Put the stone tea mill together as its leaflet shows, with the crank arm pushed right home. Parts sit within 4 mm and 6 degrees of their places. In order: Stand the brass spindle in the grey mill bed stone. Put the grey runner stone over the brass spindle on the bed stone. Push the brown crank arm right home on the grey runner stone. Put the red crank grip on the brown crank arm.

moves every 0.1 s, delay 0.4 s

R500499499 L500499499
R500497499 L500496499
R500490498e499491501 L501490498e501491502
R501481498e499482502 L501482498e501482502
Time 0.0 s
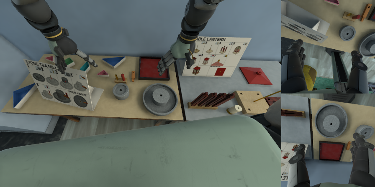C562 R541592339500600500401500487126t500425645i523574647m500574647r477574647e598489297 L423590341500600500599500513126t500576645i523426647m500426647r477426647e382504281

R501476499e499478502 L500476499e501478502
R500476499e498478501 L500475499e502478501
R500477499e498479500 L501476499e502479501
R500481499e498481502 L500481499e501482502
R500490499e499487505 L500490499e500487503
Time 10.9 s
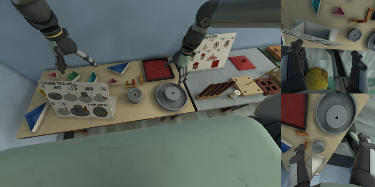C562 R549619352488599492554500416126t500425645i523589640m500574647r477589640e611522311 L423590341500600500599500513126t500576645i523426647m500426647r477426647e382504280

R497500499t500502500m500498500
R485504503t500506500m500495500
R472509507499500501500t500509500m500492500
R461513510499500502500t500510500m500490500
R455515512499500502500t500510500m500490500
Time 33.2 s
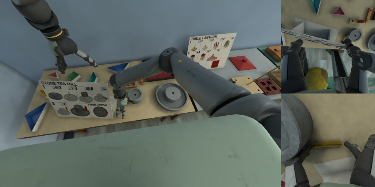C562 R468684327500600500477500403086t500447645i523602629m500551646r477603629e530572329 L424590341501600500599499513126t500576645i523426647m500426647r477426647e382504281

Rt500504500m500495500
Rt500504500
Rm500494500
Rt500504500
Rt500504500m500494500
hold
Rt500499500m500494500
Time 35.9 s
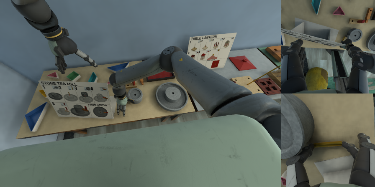C562 R468683327500600500477500403074t500453645i523582643m500544646r477580644e530571330 L424590341501600500599499513126t500576645i523426647m500426647r477426647e382504280

R502472499
R503471500500501500500
R509471501500502500500
R517473503500504500500
R527480505500508500500
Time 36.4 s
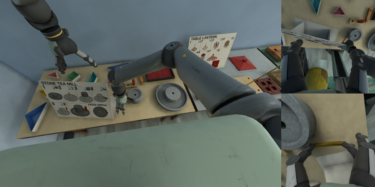C562 R468673327500600500477500403074t500453645i523579645m500545646r477580645e533564332 L424590341501600500599499513126t500576645i523426647m500426647r477426647e382504280

R538488507500511500500e535492507
R543495509500512500500e541495505
R545498510500512500500e543498503
R545500508499512500500e543497501
R546500508499512500500
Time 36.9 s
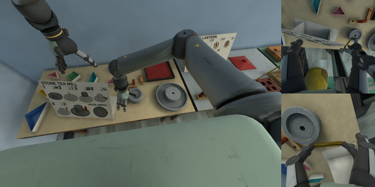C562 R475660329500600500470500405074t500453645i523579645m500545646r477580645e542558335 L424590341501600500599499513126t500576645i523426647m500426647r477426647e382504281

R545498509500512500500
R545499509500512500500
R545499509500513500500
R545500509500513500500
R544499509500512500500e537497487
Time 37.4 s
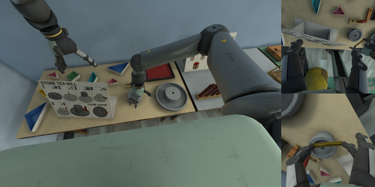C562 R499659334500600500449500414074t500453645i523579645m500544646r477580645e565555336 L424590341501600500599499513126t500576645i523426647m500426647r477426647e382503280

R544499509500512499500e535495486
R545499510500512499500e537497483
R544500509500512500500e536498481
R545499509500513500500e534495480
R545499509500513500500
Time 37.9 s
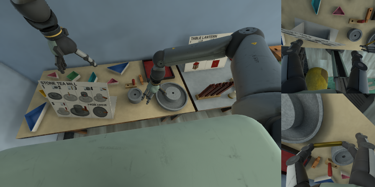C562 R526659339499600500428500430074t500453645i523579645m500545646r477580645e593554328 L424590341501600500599499513126t500576645i523426647m500426647r477426647e382504280

R543500508500511500500
R540500508500510500500
R537500508500508499500
R534501507501506499500
R530502506501504500500
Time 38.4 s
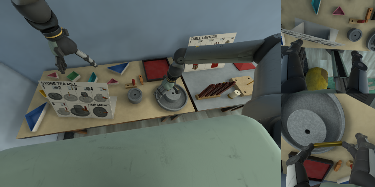C562 R548659344499600500415499448074t500453645i523579645m500544646r477580645e608553319 L423590341501600500599499513126t500576645i523426647m500426647r477426647e381504280

R526502504500503500500
R520502503
R514501502500501500500
hold
R501499500
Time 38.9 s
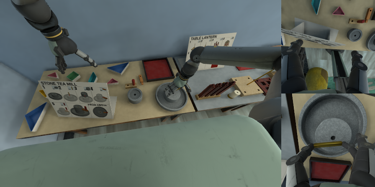C562 R569661349499600500408499460074t500453645i523579645m500545646r477580645e621553307 L423590341500600500599500513126t500576645i523426647m500426647r477426647e381504281

hold
hold
R500498498
Re498496503
hold
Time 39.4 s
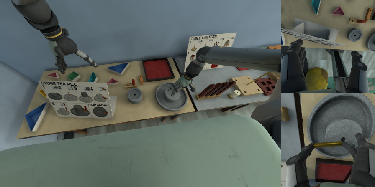C562 R574662350499600500408499462074t500453645i523579645m500545646r477580645e622553306 L423590341500600500599500513126t500576645i523426647m500426647r477426647e381504281

hold
R499501499
R498504499
R498506498
R498506498
R498504498
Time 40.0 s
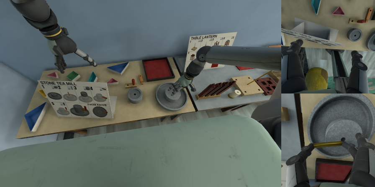C562 R574661350499600500408499462074t500453645i523579645m500545646r477580645e622552306 L423589341500600500599500513126t500576645i523426647m500426647r477426647e382503280

R499502499
R499501499
R499501499
hold
hold
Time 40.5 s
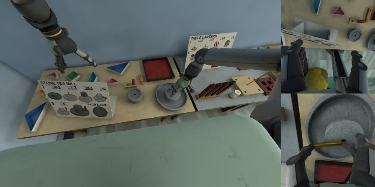C562 R574664349499600500408499462074t500453645i523579645m500545646r477580645e621553307 L423589341500600500599500513126t500576645i523426647m500426647r477426647e382503280

hold
hold
hold
hold
hold
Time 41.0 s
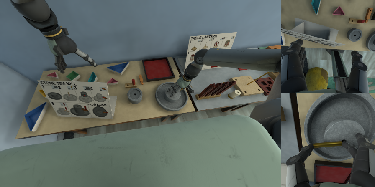C562 R573665350499600500408499462074t500453645i523579645m500545646r477580645e621553307 L423589341500600500599500513126t500576645i523426647m500426647r477426647e382503280

R499499498
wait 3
Rt500509500m500486499
Rt500501500m500500501
Rt500499500m500501500
hold
Rt500499500m500500499
Rt500499500
Rt500495501i500502499m500505500r500501499
Rt500488501i500512493m500510501r500512493
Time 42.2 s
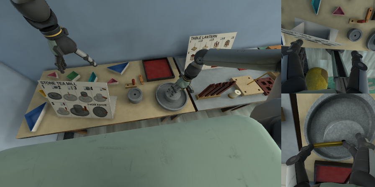C562 R573665349499600500408499462078t500451645i523579645m500547647r477580645e621553307 L423589341500600500599500513126t500576645i523426647m500426647r477426647e382503280

Ri500515491m500510500r500516490
Rt500492500i500515490m500506500
Ri500512492r500512491
Rt500499499i500509493r500509493
R499495499t500501499i500506495
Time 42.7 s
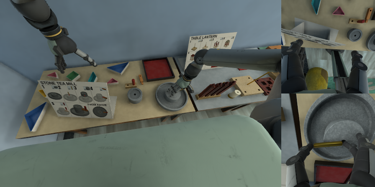C562 R573665349499600500408499462092t500444646i523585641m500554647r477586641e621553307 L423589341500600500599500513126t500576645i523426647m500426647r477426647e382503280

R499488499t500502499
R500481499499501501500t500502500
R501476500499503501500r500501499
R502478500496508501500t500501500
R503486501492515503500
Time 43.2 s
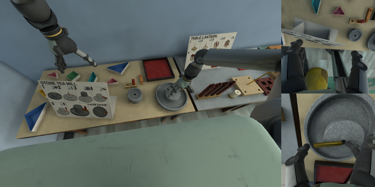C562 R573664349499600500408499462100t500439645i523600632m500557647r477601630e621553307 L423589341500600500599500513126t500576645i523426647m500426647r477426647e382503280

R505493502490520504500
R506496502489522504500
R506497502489522504500
R506497502489522505500
R505497502489523505500e495500505
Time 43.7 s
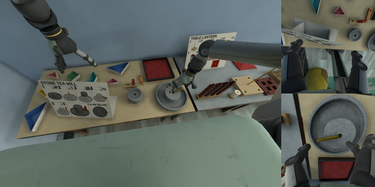C562 R574654350495600492403493478098t500441645i523599632m500557647r477602629e622550306 L423589341500600500599500513126t500576645i523426647m500426647r477426647e382503281

R505498501489522504500e495503506
R506497502489522504500e496505506
R506497501489522504500
R506497501489522505500
R506498501489522505500e497503503
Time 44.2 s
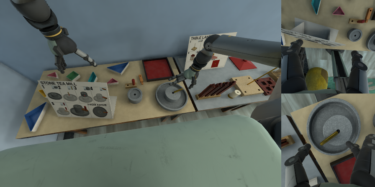C562 R577653351480595477404485524098t500441645i523599632m500557647r477603629e621552307 L423590341500600500599500513126t500576645i523426647m500426647r477426647e381504280

R506497501489522504500e497501503
R506497501489522504500e498504501
R506498500489522505500e500507499
R505498500489522505500
R505497500491519504500
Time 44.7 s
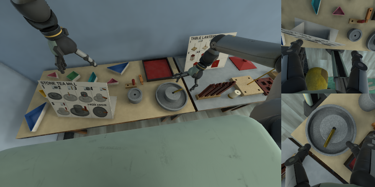C562 R580652352460587471424487564098t500441645i523599632m500557647r477603629e620554308 L423590341500600500599500513126t500576645i523426647m500426647r477426647e381503280

R504497500493514502500
R502498499496509501500
R499499499499504501500
hold
hold
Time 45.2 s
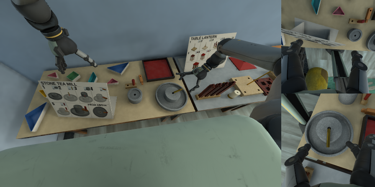C562 R583651353443578474456498590098t500441645i523599632m500557647r477603629e622558305 L423590341500600500599500513126t500576645i523426647m500426647r477426647e381504280

hold
hold
R497505497t500503500m500496500
R494511496t500506500m500493500
R492514496t500509500m500490500
R492514496t500510500m500489500
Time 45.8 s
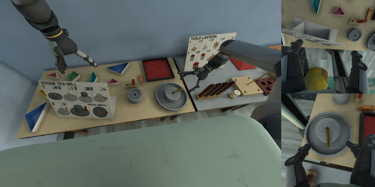C562 R583651354441576475461500592098t500441645i523599632m500557647r477603629e623558304 L423590341500600500599500513126t500576645i523426647m500426647r477426647e381504280

R494514496t500508500m500489500
R495513497500500499500t500506500m500489500
R497512497t500506500m500488500
R498511497500500500500t500507500m500488500
R498509498t500508500m500488500
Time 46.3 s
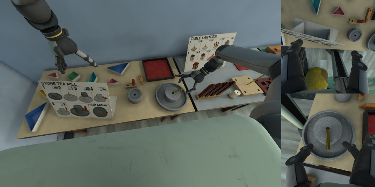C562 R580658352441576475461500592078t500450645i523599632m500546647r477603629e622561305 L423590341500600500599500513126t500576645i523426647m500426647r477426647e381504280

R499508499t500508500m500494500
R500507499t500510500m500495500
R499505499t500511500m500496500
R499502499t500512500
Rt500504499m500492498r500499501
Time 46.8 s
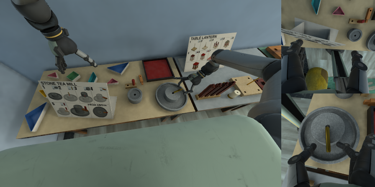C562 R579665351441577474461500592050t500460645i523599632m500528647r477603629e620565306 L423590341500600500599500513126t500576645i523426647m500426647r477426647e381504280

Rt500501500m500499500r500501500
Rt500503500
Rt500505499m500496499r500499501
Rt500510497i500500499m500488496r500496503
Rt500502500i500503497m500502501r500500499
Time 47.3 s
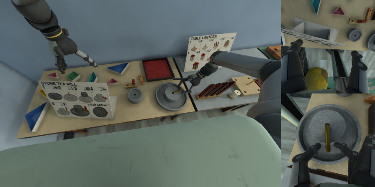C562 R579667352441577475461500592033t500471645i523599632m500522646r477602629e619566307 L423590341500600500599500513126t500576645i523426647m500426647r477426647e381504280

Rm500506502r500502498
Rt500499501m500503502
R499499498t500503501m500496501
Rt500504500m500495500
Rt500504500m500495500
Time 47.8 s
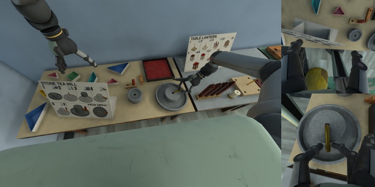C562 R579667352441577475461500592027t500476644i523598633m500521646r477598633e619566306 L423590341500600500599500513126t500576645i523426647m500426647r477426647e381504280

Rt500505500m500494500
Rt500505500
Rt500505500m500495500
Rt500505500m500494500
Rt500505500m500494499
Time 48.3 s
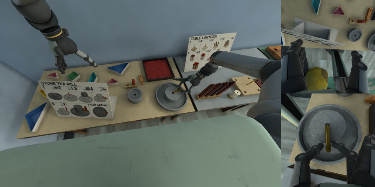C562 R579667351441577475461500592018t500480645i523598633m500516647r477600631e619566306 L423590341500600500599500513126t500576645i523426647m500426647r477426647e381504281

Rt500502499m500495498
Rt500505498i500502498m500488495r500500499
Rt500509495i500499501m500482491r500497503
R499499498t500511495i500496503m500481491r500494505
Rt500511495i500495504r500494505
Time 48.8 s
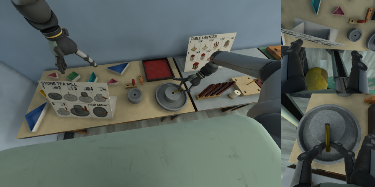C562 R579667351441577475461500592011t500484645i523598633m500513648r477600631e619566306 L423590341500600500599500513126t500576645i523426647m500426647r477426647e381504280

Rt500511496i500494504r500494504
Ri500494504r500495503
Rr500496503
Ri500495503r500494504
R499497499
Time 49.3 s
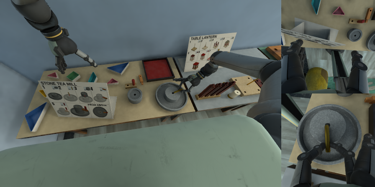C562 R579667351441577475461500592008t500485644i523594637m500511646r477594637e619566306 L423590341500600500599500513126t500576645i523426647m500426647r477426647e381504280

R499495499i500495503r500499501
R499494499i500496502r500500499
R499494499501500500500
R499492499
R500490499i500497501r500495502
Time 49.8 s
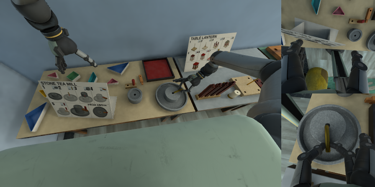C562 R579666351441577475461500592008t500485644i523586642m500511646r477586642e620566306 L423590341500600500599500513126t500576645i523426647m500426647r477426647e381504280

R500488499r500493504
R499487498i500497501r500493503
R499483498i500497501
R499480499
R499477499
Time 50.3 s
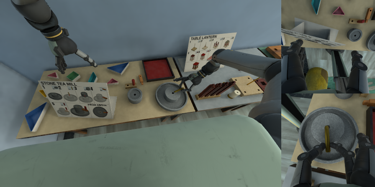C562 R579663351441577475461499592008t500485644i523581644m500511646r477583642e621564305 L423590341500600500599500513126t500576645i523426647m500426647r477426647e381504280

R499476498
R499480499e501490498
R499486499e500492502
R500491499
hold
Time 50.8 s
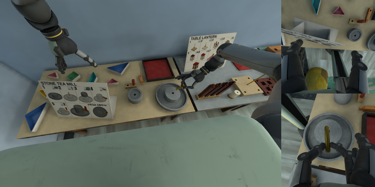C562 R579653351441577475461499592008t500485644i523578645m500511646r477578645e624560302 L423590341500600500599500513126t500576645i523426647m500426647r477426647e381504280

hold
R499499498
hold
hold
R498499499503496502500
R497499498506492503500
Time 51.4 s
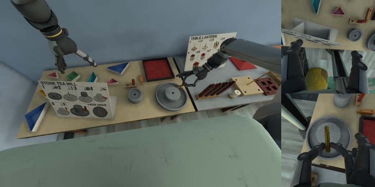C562 R579647351441577475461500592008t500485644i523578645m500511646r477578645e625556301 L423590341500600500599500513126t500576645i523426647m500426647r477426647e381503280

R496498498509487504500
R496498497513483506500
R495499497516480508500
R494499496517477509500
R493498496518475509500
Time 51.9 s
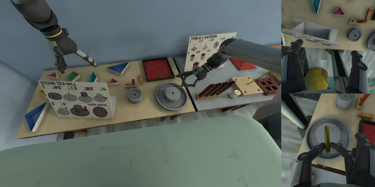C562 R578647351441576475453493588008t500485644i523578645m500511646r477578645e625556301 L423590341500600500599500513126t500576645i523426647m500426647r477426647e381503280

R493498497519475509500
R494499496519476509500
R494499496519476509500
R494498496519476509500
R493499496518476510500e495494506
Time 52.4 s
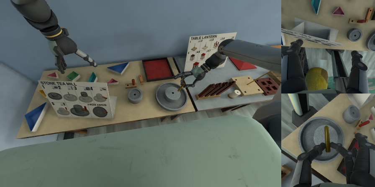C562 R575647350439575473425457549008t500485644i523578645m500511646r477578645e625555302 L423590341500600500599500513126t500576645i523426647m500426647r477426647e381503280

R494499497518476510500
R494498497519476509500
R493499496519477509500
R494498496519477510500
R494499496519476511500
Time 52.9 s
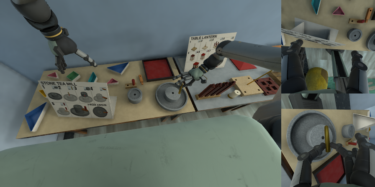C562 R572647349439573471425434493008t500485644i523578645m500511646r477578645e624553303 L423590341500600500599500513126t500576645i523426647m500426647r477426647e381504281

R494499497519476511500
R494499497519477510500
R493498496519477510500
R494499496519477510500
R494499497520477511500
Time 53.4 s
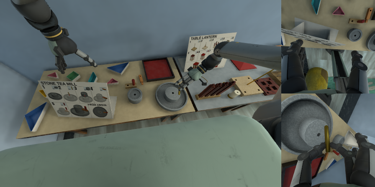C562 R569648347438572469454435440008t500485644i523578645m500511646r477578645e623552304 L423590341500600500599500513126t500576645i523426647m500426647r477426647e381504281

R494500496520477511500
R494500496519477511500
R494500496519477511500
R494501497518478510500e496506505
R494501497516481509500
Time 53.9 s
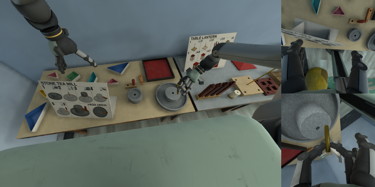C562 R566648346437571468500459409008t500485644i523578645m500511646r477578645e623550305 L423590341500600500599500513126t500576645i523426647m500426647r477426647e381504280

R496502497513485508500
R497502498510489506500
R498502498507493504500
R498501498503496502500
R499500498501499500500
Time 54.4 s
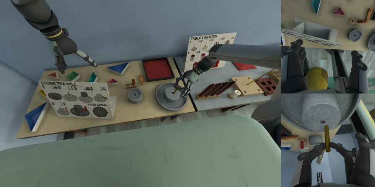C562 R563649345437569466541492409008t500485644i523578645m500511646r477578645e622551306 L423590341500600500599500513126t500576645i523426647m500426647r477426647e381504280

hold
hold
hold
R500500500
R501502501499500501500
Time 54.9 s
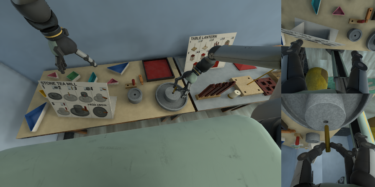C562 R563650344437569466547499412008t500485644i523578645m500511646r477578645e621551306 L423590341500600500599500513126t500576645i523426647m500426647r477426647e381504280

R501504501
R501504501499500501500
R500504499
R500505499
R500505499
R499504499
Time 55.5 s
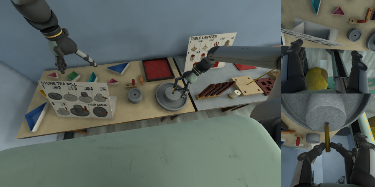C562 R563651345436568465547499412008t500485644i523578645m500511646r477578645e620552308 L423590341500600500599500513126t500576645i523426647m500426647r477426647e381504280

R499502499
R500500499
hold
hold
hold
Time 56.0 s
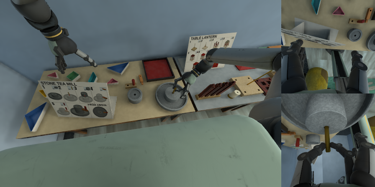C562 R563655345435568464547498412008t500485644i523578645m500511646r477578645e619554309 L423590341500600500599500513126t500576645i523426647m500426647r477426647e381504280

R499505499
R499511499
R500512498
R500511498
R500506499501500500500
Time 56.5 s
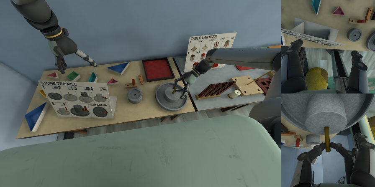C562 R564655345435568465547499412008t500485644i523578645m500511646r477578645e619554309 L423590341500600500599500513126t500576645i523426647m500426647r477426647e381504280

R499501499
hold
hold
hold
Rt500508497m500490496
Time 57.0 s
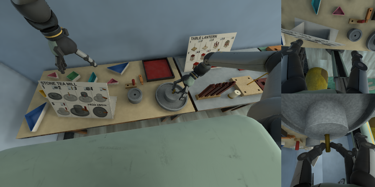C562 R564661345435568465547499412008t500485644i523578645m500511646r477578645e617557310 L423590341500600500599500513126t500576645i523426647m500426647r477426647e381504280

Rt500495503i500499501m500504502r500499501
Rt500468507i500498501m500533506r500498501
Rt500449504i500497502m500546504r500497502
Rt500448498i500497501m500552498r500497501
Rt500463494r500498501
Rt500480494m500520494
Rm500509497
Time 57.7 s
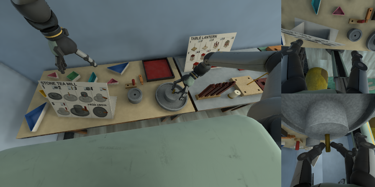C562 R564660345435568465547499412024t500478648i523577646m500519650r477577645e618557310 L423590341500600500599500513126t500576645i523426647m500426647r477426647e381504280

hold
hold
R499486498500499500500
R498473499501497499500
R488465501504491497500e497483504
